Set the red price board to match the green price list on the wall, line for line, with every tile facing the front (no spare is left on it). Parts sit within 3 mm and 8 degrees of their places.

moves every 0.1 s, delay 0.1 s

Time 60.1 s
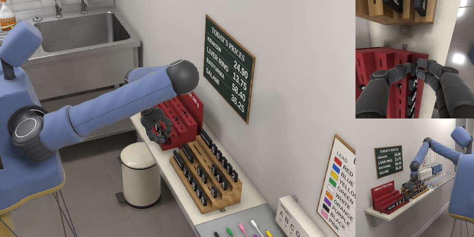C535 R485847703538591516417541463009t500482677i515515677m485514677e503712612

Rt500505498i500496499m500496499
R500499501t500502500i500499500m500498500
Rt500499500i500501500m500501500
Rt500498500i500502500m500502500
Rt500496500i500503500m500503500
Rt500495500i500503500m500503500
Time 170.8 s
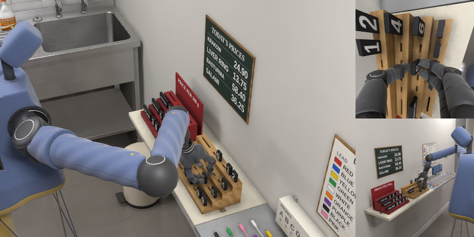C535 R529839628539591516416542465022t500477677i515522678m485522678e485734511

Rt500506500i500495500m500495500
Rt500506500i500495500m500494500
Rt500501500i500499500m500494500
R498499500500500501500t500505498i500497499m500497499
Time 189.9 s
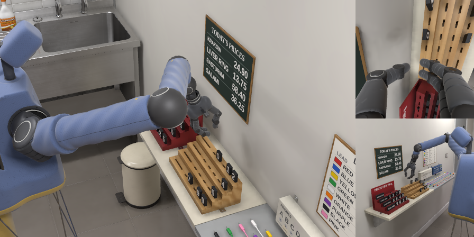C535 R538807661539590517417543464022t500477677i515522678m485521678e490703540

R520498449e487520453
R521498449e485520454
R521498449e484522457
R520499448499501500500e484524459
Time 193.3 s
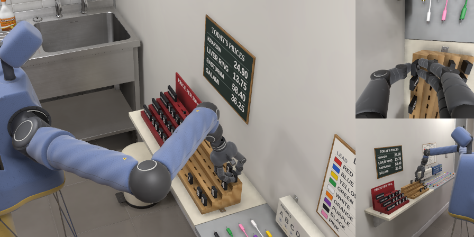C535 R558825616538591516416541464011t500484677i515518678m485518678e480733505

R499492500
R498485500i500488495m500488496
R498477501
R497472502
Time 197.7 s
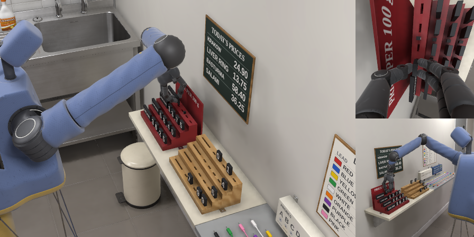C535 R499821750530595512413532462007t500486676i515516677m485516677e491702639

R499504501
R499504500
hold
hold
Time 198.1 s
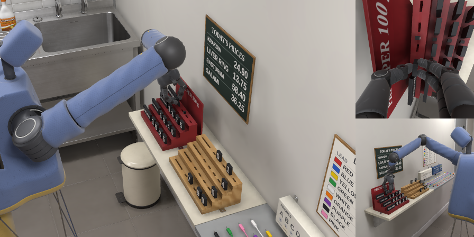C535 R499824750530595512413532462007t500486676i515516677m485516677e492704639

hold
R500499501500500499500t500508497i500490496m500490496
R503500502501500497500t500507498i500491497m500491497
R504500503502500495500t500506498i500492497m500492497
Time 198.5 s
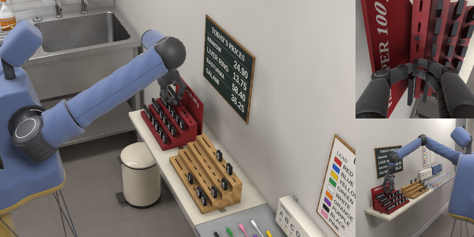C535 R500824750531594512413533462007t500486676i515516677m485516677e492704639

R504501503502500495500m500493497
R502502501502500495500t500507497i500493498
R500503500502500495500i500494498m500495498
R499504500502500495500i500495499
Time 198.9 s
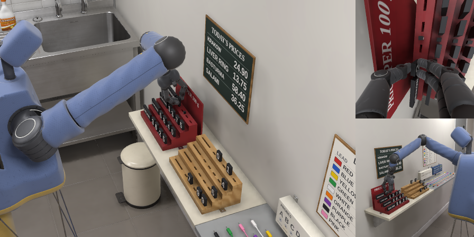C535 R501825750537592515416540463009t500483677i515515677m485515676e491703640

R498504500502500495500
R498503500t500508497m500496499
hold
hold
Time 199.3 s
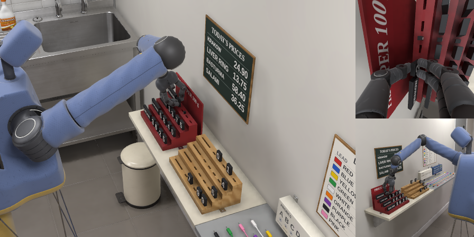C535 R501826750541590517418544464009t500483677i515515677m485515676e491704640

Rt500506497i500496499m500497499
Rt500502499i500499500m500499500
Rt500499500i500501500m500501500
R500499501500500499500t500498500i500502500m500502500
Rt500497500i500503500m500504500
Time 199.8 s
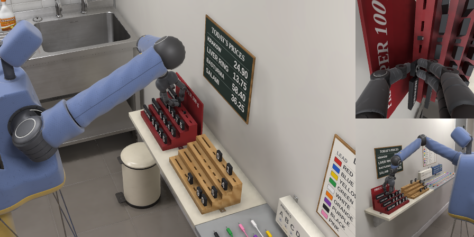C535 R501826750541590517418544464012t500481678i515517677m485516677e491704640

Rt500496500i500504500m500504500
R498499500i500504500m500504500
Rt500497499i500502500m500501500
R498498500m500501501
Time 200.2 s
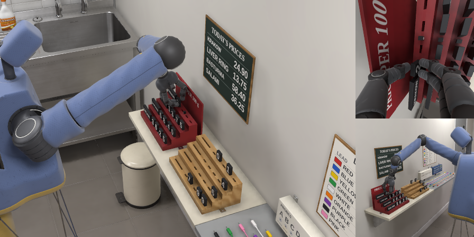C535 R501826750542589517418545464020t500477678i515521677m485520677e491704641

R498492500
R498484500i500500501e496491498
R498472498i500501501
R499463493t500501500
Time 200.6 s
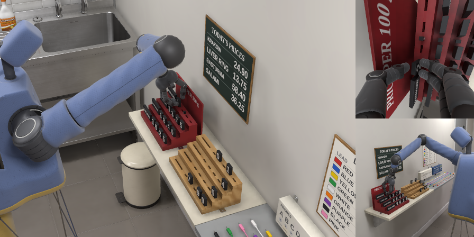C535 R501822750542589517418545464022t500476677i515521678m485521677e490699639

R504465478m500501501
R510473464e505485460
R515485454e509491453
R515494451e512498451
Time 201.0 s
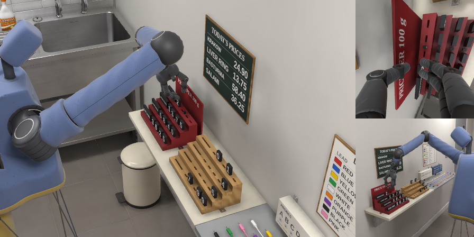C535 R504809739542589517418545464022t500477677i515522678m485522678e491692623

R515500450e512503450
R516501450e511504449
R515501450499501501500e510506447
R515501450e508507448
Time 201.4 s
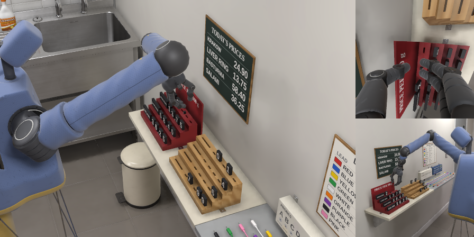C535 R511810717542589517418545464022t500477677i515522678m485522678e495693601

R515501450e505507448
R515500450499500501500e503508446
R516500450e502510445
R516500450e500512445
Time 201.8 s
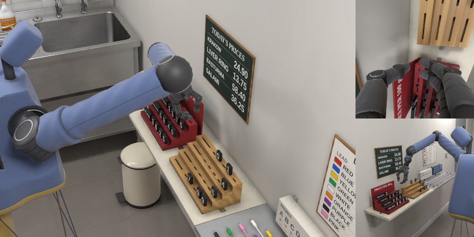C535 R518810696540590517417544464022t500477677i515522678m485522678e496696578

R516501450e498513445
R515501450e496515445
R515500450499500501500e494516445
R515501450e492517446
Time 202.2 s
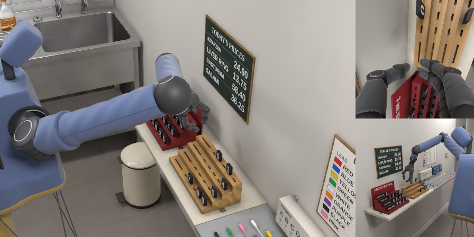C535 R526811674540590516417543464022t500477677i515522678m485522678e494701554

R516501450e489518446
R516500450e487520447
R515500449499501501500e486521448
R515500450e485522450
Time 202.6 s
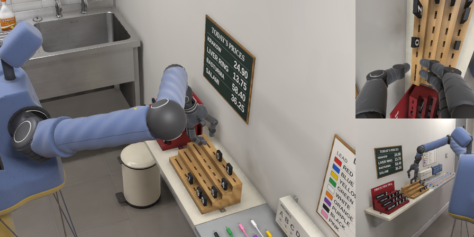C535 R533812653539591516417542464022t500477677i515522678m485522678e489709532

R516500450e483524451
R515501450e481525452
R515502450e480526454
R515503451e480528457
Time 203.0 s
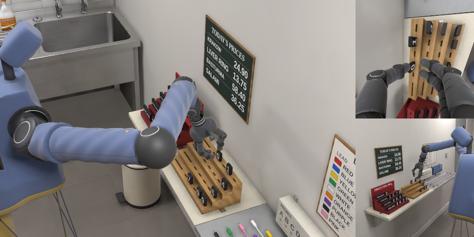C535 R540812631538591516416541464022t500477677i515522678m485522678e481718512

R515510455e482529463
R514516461e485528470
R509519475
R504518490
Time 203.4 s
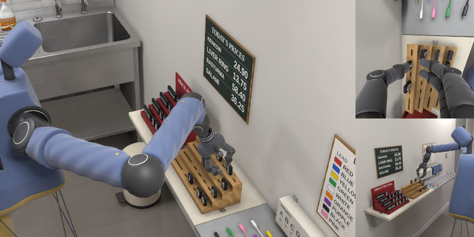C535 R547818613538591516416541464022t500477677i515522678m485522678e475729499

R501510499e501513496
hold
R498498500
hold
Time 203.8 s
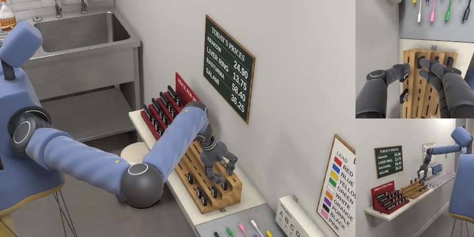C535 R548822612538591515416541464022t500477677i515522678m485522678e475731499

hold
hold
R499504501
R499511501501500500500
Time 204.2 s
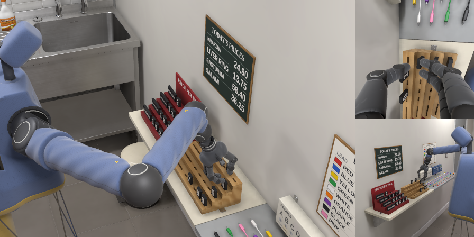C535 R548822611538591515416541464022t500477677i515522678m485522678e475732499

R499516500e501516496
R499517499e502520496
R498515500e502517497
R498512501
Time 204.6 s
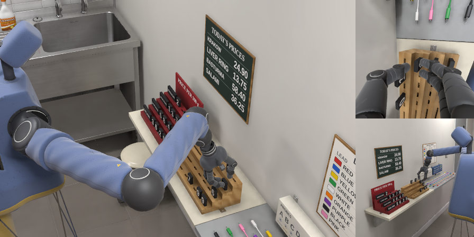C535 R548830611538591516416541465022t500477677i515522678m485522678e476737498

R498505501
hold
hold
hold
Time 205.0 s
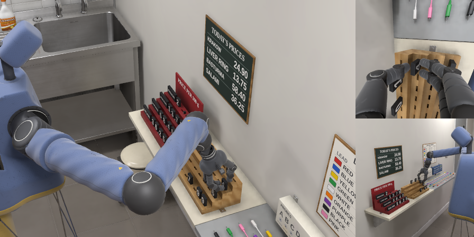C535 R548832612538591516416541465022t500477677i515522678m485522678e476738498

R499499501t500504500i500496500m500495500
Rt500505500i500495500m500494500
Rt500505500i500495500m500494500
Rt500505500i500495500m500494500
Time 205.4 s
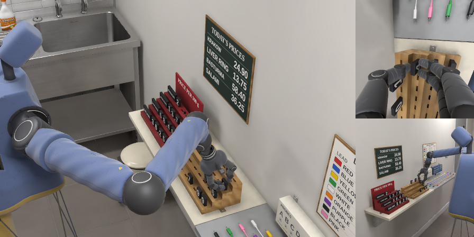C535 R548832612538591516416541465015t500480677i515518678m485518679e476738498

Rt500501500i500494500m500499500
Rt500504498i500497499m500496498
Rt500510496i500494497m500492497
Rt500516493i500491495m500489495
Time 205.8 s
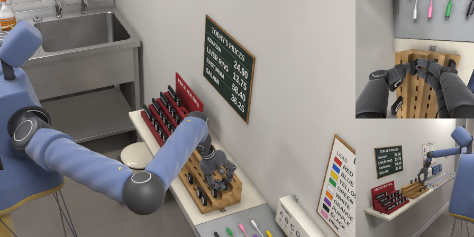C535 R548832612538591516416541465012t500481677i515516678m485516678e476738498

R499498500i500490496m500489496
R499493500i500489496m500488496
R498486500
R498477501t500513495m500488495
